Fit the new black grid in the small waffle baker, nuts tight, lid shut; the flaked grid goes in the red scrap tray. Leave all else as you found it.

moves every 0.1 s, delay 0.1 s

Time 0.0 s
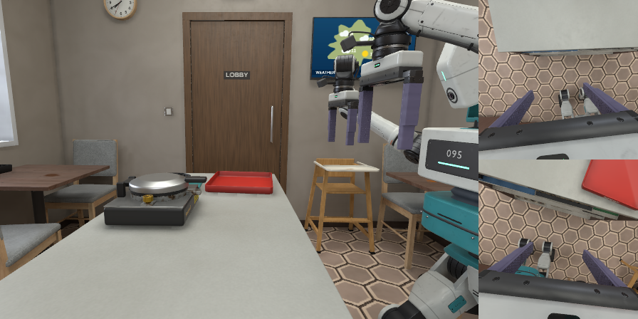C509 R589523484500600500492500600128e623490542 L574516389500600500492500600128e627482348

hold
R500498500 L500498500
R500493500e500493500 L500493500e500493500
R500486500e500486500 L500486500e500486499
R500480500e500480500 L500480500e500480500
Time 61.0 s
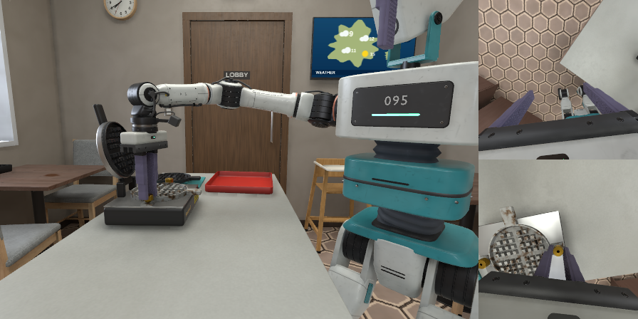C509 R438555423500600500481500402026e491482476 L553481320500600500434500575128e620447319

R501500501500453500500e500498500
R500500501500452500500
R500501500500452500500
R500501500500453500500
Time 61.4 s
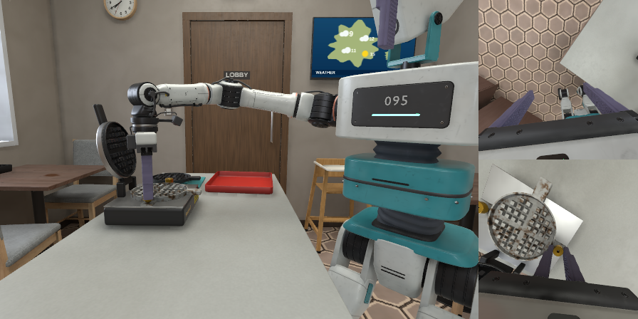C509 R438555423499600500551500414026e491482476 L554481320500600500434500575128e620447320

R500501500500453500500
R501500500500453500500
R501500500500453500500
R501500500500453500500
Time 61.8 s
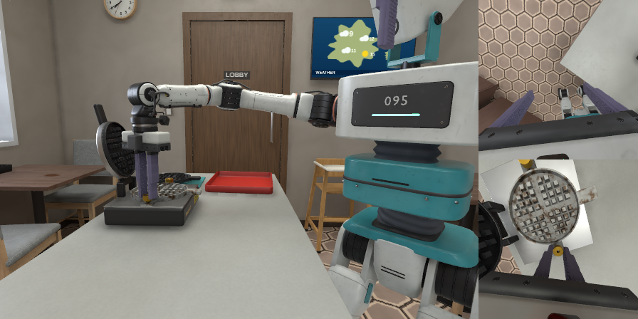C509 R438555423500600500595500468026e491484477 L553481320500600500434500575128e620447320

R501501500500453500500
R501501500500453500500e500499500
R501501500500455500500
R501501500500465500500
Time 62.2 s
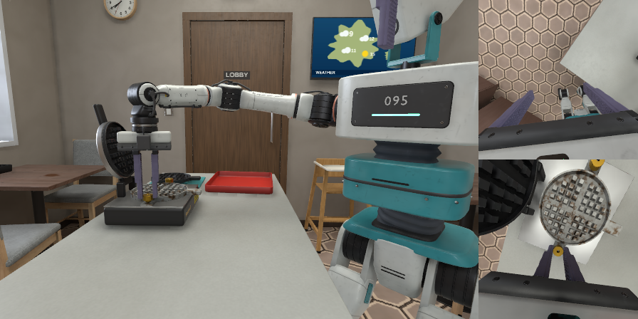C509 R438555423500600499593500537026e491484477 L554481320500600500434500575128e620447320

R501500500500474500500
R501500500500472500500
R501500499500465500500
R501500499500461500500
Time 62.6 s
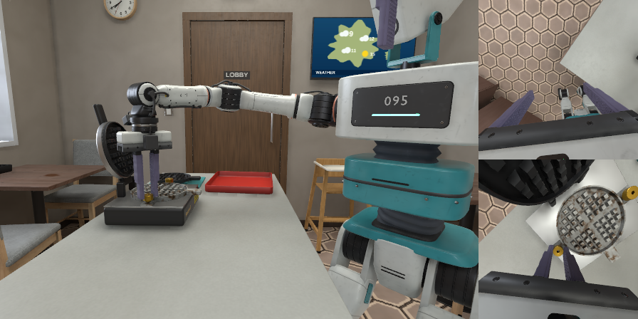C509 R438555423500600500566500575026e491485477 L553481320500600500434500575128e620447320

R501500500500460500500
R501500500500460500500
R501500500500460500500
R501500500500460500500e500498500
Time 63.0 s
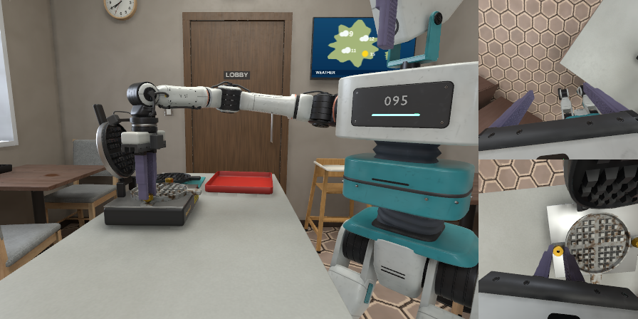C509 R437555423500600500512500599026e491486477 L554481320500600500434500575128e620447320

R501500500500460500500
R501500500500460500500
R501500501500463500500
R501500501500477500500
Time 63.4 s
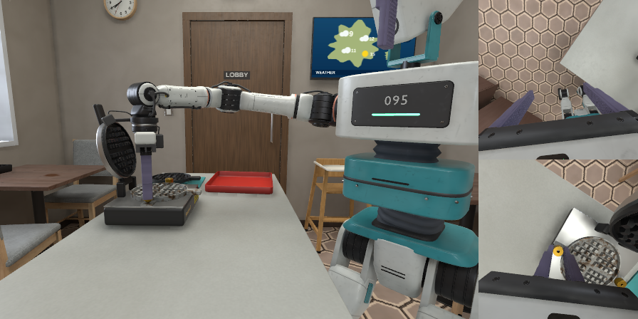C509 R437555423500600500454500589026e491486477 L554481320500600500434500575128e620447319

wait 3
R501499501
R501498500
hold
hold
R501499501
R500501501500501499515
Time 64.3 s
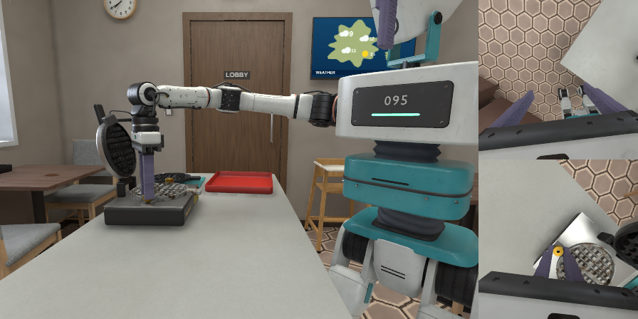C509 R437555423500600500448500585026e491486477 L553481320500600500434500575128e620447319

R500501501500501499512
hold
R500501501500500500500
hold
hold
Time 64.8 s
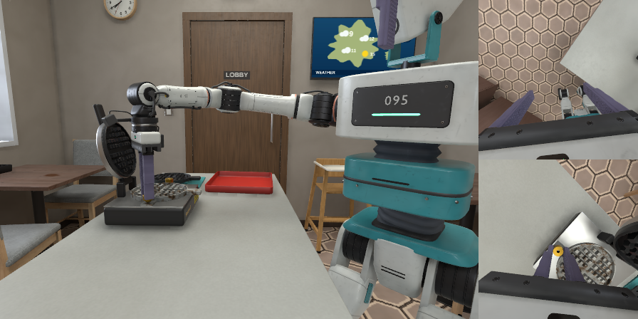C509 R438555423500600500448500585030e490486477 L554481320500600500434500575128e620447319

hold
hold
R501499499500504500500
R501499500500522500500
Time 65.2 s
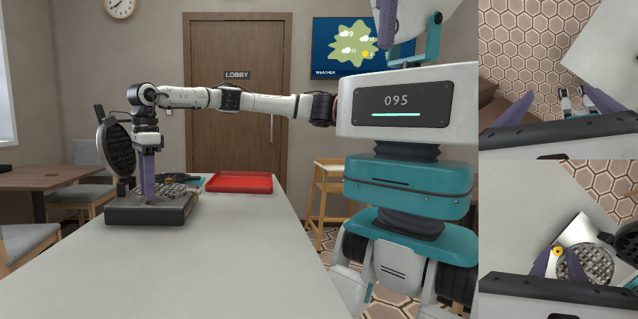C509 R438555423501600500450500587038e490486477 L554481320500600500434500575128e620447319

R500500500500541500500
R500500500500550500500
R500500499500552500500e501497500
R500499500500552500500
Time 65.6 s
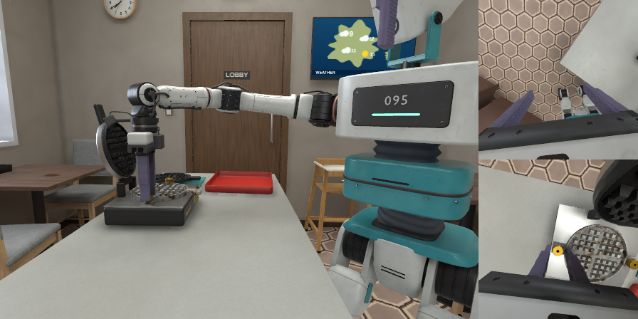C509 R438555423500600500518500598038e491485477 L554481320500600500434500575128e620447319

R500499500500552500500
R499500500500552500500
R499501500500551500500e500496498
R500501500500551500500
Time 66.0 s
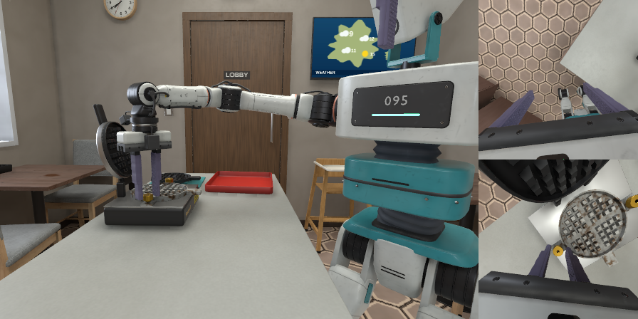C509 R438555423500600500582500557038e491484476 L554481320500600500434500575128e620447320

R500500500500552501500
R500500500500552500500
R500500500499552500500
R500500500500552500500
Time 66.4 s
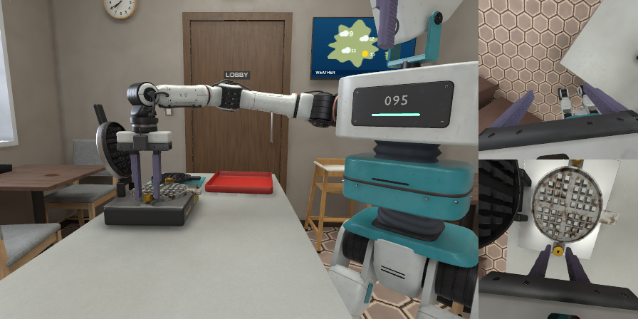C509 R438555423500600500598500482038e491484476 L554481320500600500434500575128e620447319

R500500500500552500500e500496498
R500500500500551500500
R500500500500551500500
R500500500500552500500
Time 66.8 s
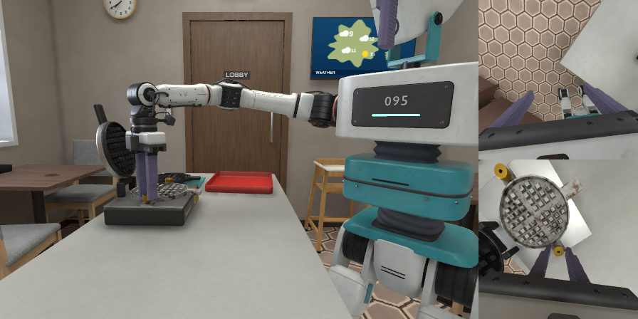C509 R438555423500600500557500418038e491483476 L554481320500600500434500575128e620448320

R501500500500552500500
R501499500500552500500
R500499500500552500500e500495498
R500500500500552500500
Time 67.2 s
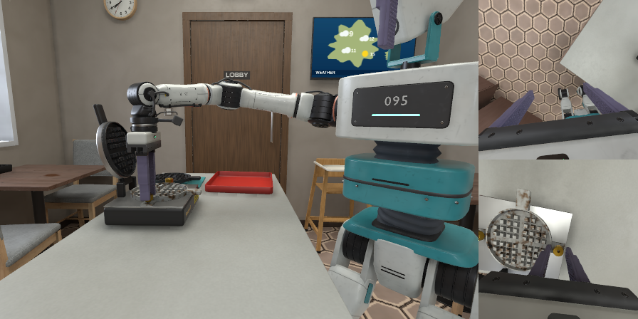C509 R438555423500600500481500402038e491482476 L554481320500600500434500575128e620447320

R500500499500551500500
R500500500501551500500
R500500499501552500500
R501500499500552500500
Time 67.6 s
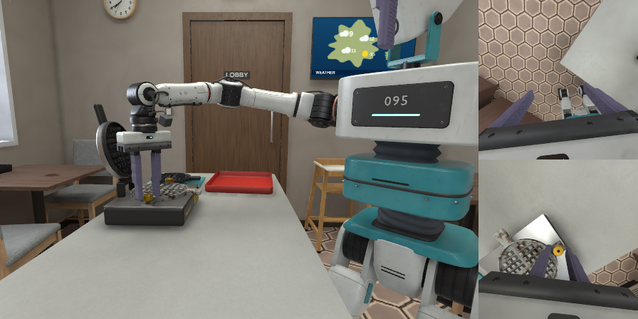C509 R438555423500600501417501444038e491481475 L554481320500600500434500575128e620447320

R501501500500552500500
R500500501500552500500e501495500
R500500500500548500500
R500499500500530500500
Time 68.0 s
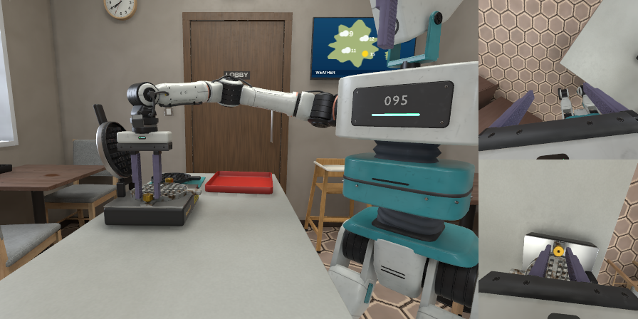C509 R438555423500600500401500517038e491480475 L554481320500600500434500575128e620447319

hold
hold
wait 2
R499500501500500500462
hold
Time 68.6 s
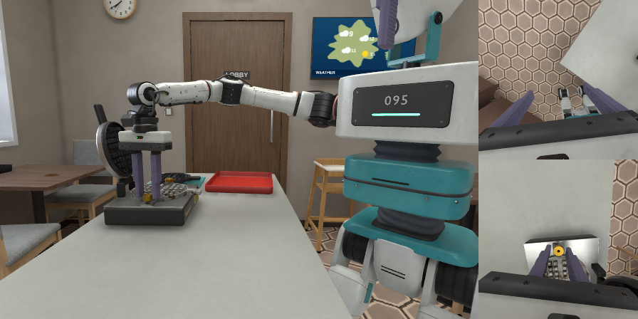C509 R438555423501600500403501526038e491480475 L554481320500600500434500575128e620447319

hold
hold
hold
hold
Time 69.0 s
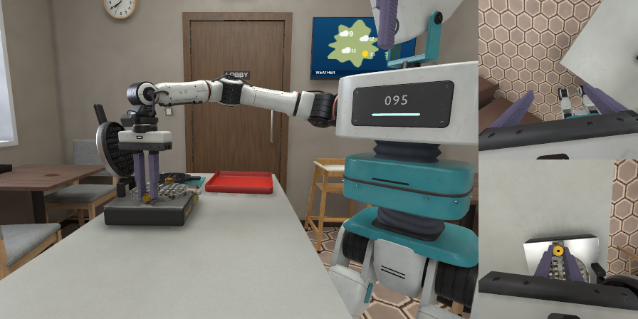C509 R438555423501600500403500526025e491480475 L554481320500600500434500575128e620447319

R500500500500497500500
R500500500500483500500
R500500500500468500500
R500500500500462500500
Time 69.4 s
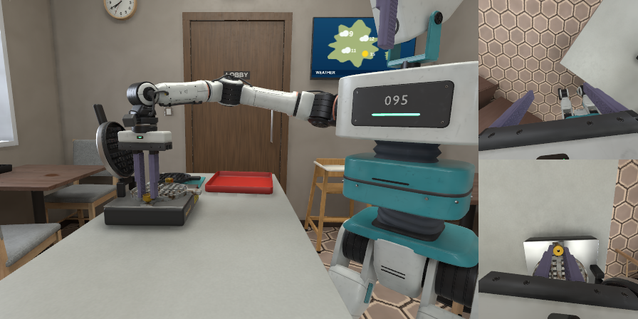C509 R438555423501600500400501508025e491480475 L554481320500600500434500575128e620447319

R500500500500461500500
R500500500500460500500
R500500500500460500500
R500501500500460500500
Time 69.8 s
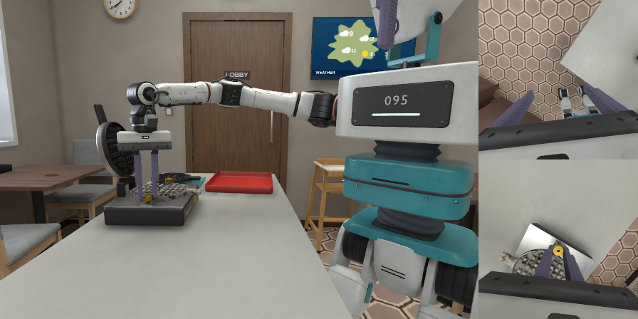C509 R438555423500600501413501450025e491481476 L554481320500600500434500575128e620447319

R500501500500462500500e500499499
R500500500500469500500
R500500500500475500500
R500500500500469500500
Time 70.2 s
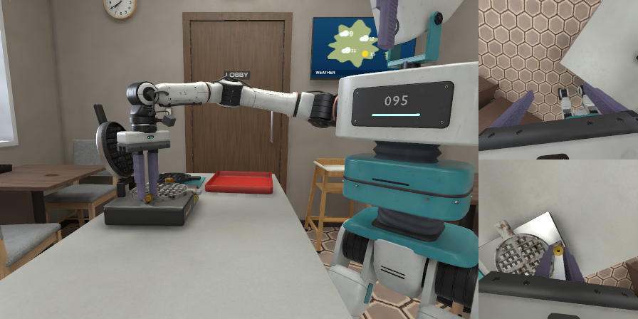C509 R438555423500600501449501414025e491481475 L554481320500600500434500575128e620448320

R501501500500459500500
R501501500500454500500
R501501501500453500500
R501501501500453499500
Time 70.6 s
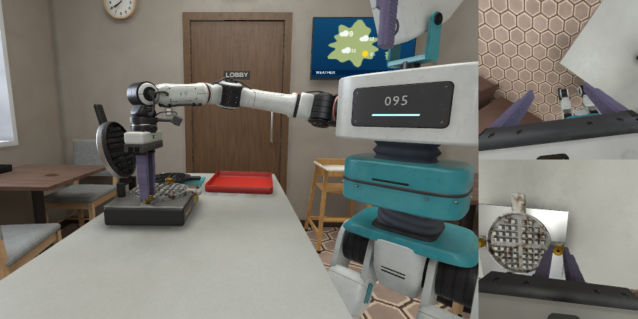C509 R438555423499600500508501400025e491483476 L554481320500600500434500575128e620447320

R501502501500453499500
R500501501500453500500e500498500
R500501501500453500500
R500501501500453500500
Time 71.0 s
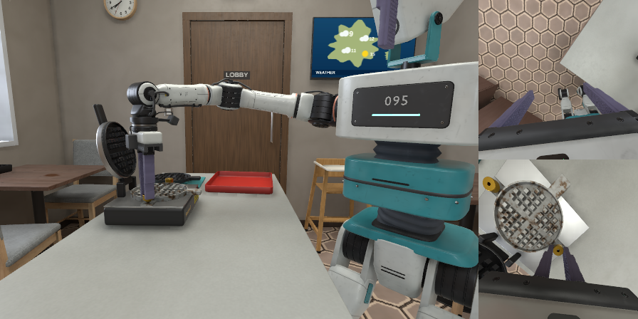C509 R438555423499600500572500430025e491483476 L554481320500600500434500575128e620447320

R500501501501453500500
R499500501501453500500
R499500502500453500500
R499500501500453500500
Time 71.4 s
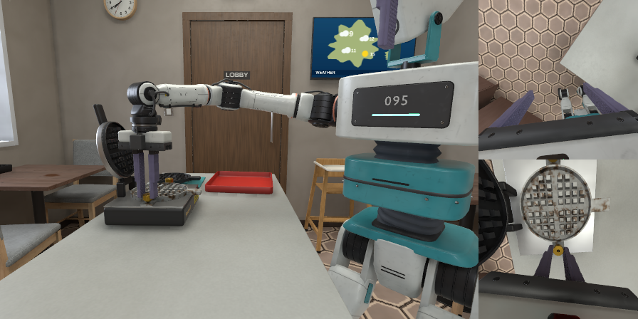C509 R438555423500600500600500495025e491484476 L554481320500600500434500575128e620447320

R499500501500455500500
R499500501501465500500
R499500501500475501500
R499500501500472501500
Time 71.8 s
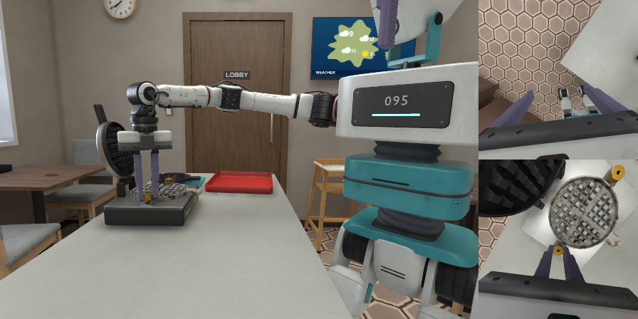C509 R438555423500600500586500552025e491485477 L554481320500600500434500575128e620447320

R499500501500465500500e500498499
R499500501501461500500
R499500501500461501500
R499501501500461501500
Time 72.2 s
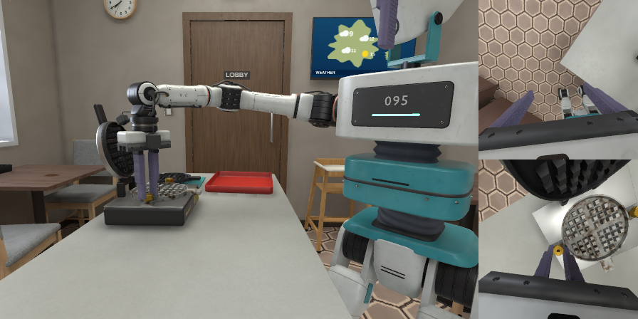C509 R438555423500600499547500588025e491485477 L554481320500600500434500575128e620447320

R499501501500460500500
R499501501501460500500
R499501501501461500500
R499501501500461501500
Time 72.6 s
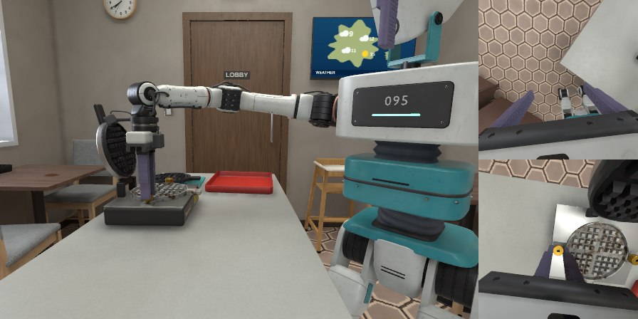C509 R438555423501600500489501599025e491486477 L554481320500600500434500575128e620447320

R499501501500463501500
R499501501500477500500e500497499
R499501500500492500500
hold
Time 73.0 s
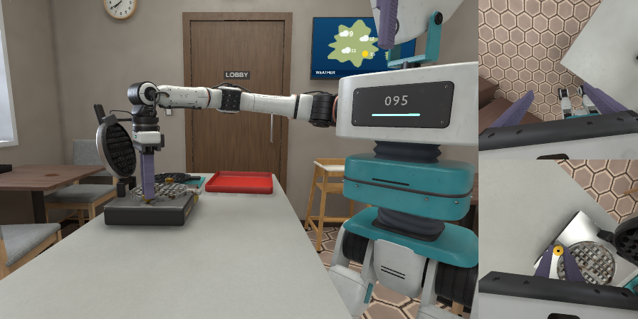C509 R438555423501600499448501586025e491485477 L554481320500600500434500575128e620447320

hold
R500499501
R500498501
hold
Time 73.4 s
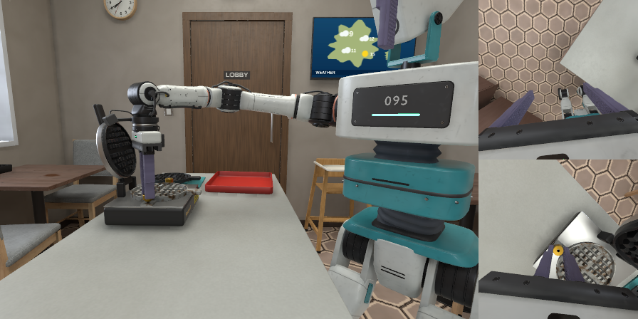C509 R438554423500600499448501586025e491485477 L554481320500600500434500575128e620447319

hold
hold
R500501500501500500500
R500502500501500500515
R500502501500500500513
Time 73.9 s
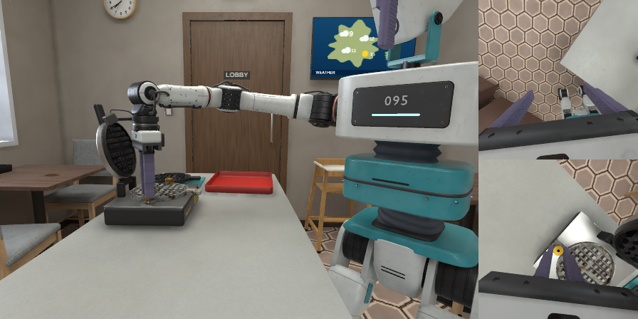C509 R438555423501600500448501586025e491485477 L554481320500600500434500575128e620447320

hold
hold
hold
R500500499
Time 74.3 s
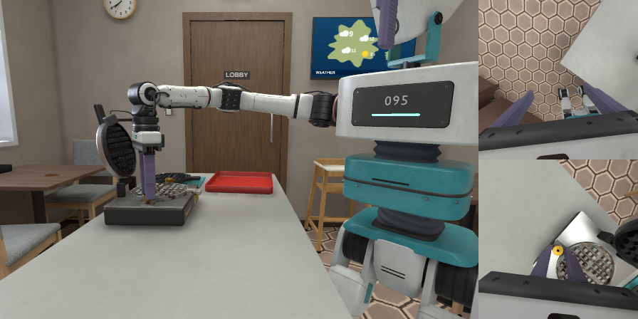C509 R438555424501600499448501586038e491485477 L554481320500600500434500575128e620447320

R500500499500504500500
R500500499500522500500
R500500499500541500500
R500500499500550500500
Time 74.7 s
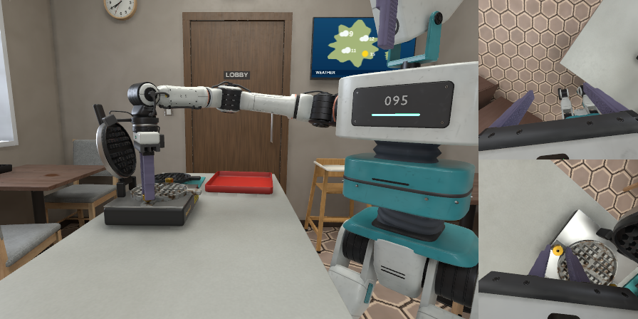C509 R438555423500600499469501595038e491485477 L554481320500600500434500575128e620447319

R500499499500552500500
R500499500500552500500
R499500501500551500500
R500500501500551500500e500496499
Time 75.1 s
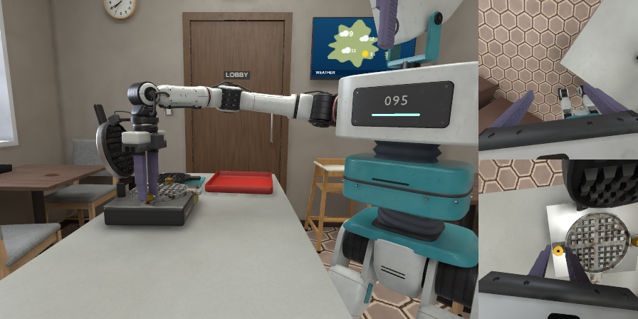C509 R438555423500600500545501589038e491485477 L554481320500600500434500575128e620447319

R500500500500552500500
R500500499500552500500
R500500500499552500500
R499500500499552500500
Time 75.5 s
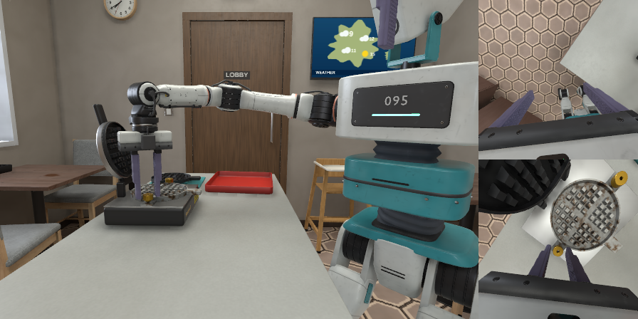C509 R438555423500600500595500531038e491484477 L554481320500600500434500575128e620447320

R499499500500552500500e501496499
R501499500500552500500
R501499501500551500500
R500500501500551500500
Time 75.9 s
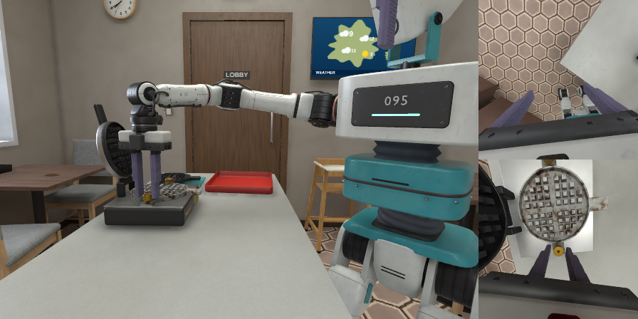C509 R438554423499600500589500454038e491483477 L554481320500600500434500575128e620447320

R499500500500552500500
R500500499500552500500e500496498
R500500499500552500500
R500500500500552500500
